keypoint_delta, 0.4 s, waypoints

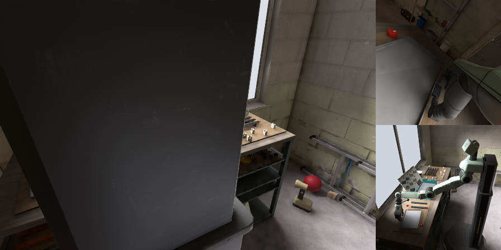R -659 613 830, 0 100 0, -80 0 -60, 28, tips 22 23 129, 22 89 131, 8 53 90, -14 48 80. Base. Camera 633, 0 44 90, 100 1 0

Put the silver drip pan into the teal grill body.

R499513500503500503496500498t500500500i500500500m500500499r500501500
